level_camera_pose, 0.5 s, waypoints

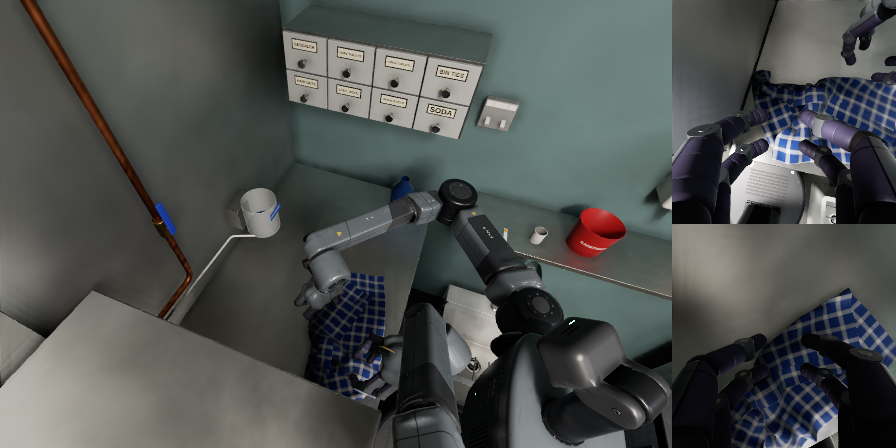R -42 956 482, -15 97 19, 78 0 63, 42, tips 22 -30 176, 22 31 176, -22 31 176, -22 -31 176. L 84 909 271, -56 82 11, 19 0 98, 40, tips 22 30 176, 22 -29 176, -22 -30 176, -22 30 176. Camera 1078, 1 77 64, 100 -1 0
R489739370485597519578500563042t500500500i500500500m500500500r500500500 L521727318444582511519500598040t500500500i500500500m500500500r500500500

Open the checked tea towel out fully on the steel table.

R489739371485597519578499563043t500499500i500501500 L524747317453587516531500595040
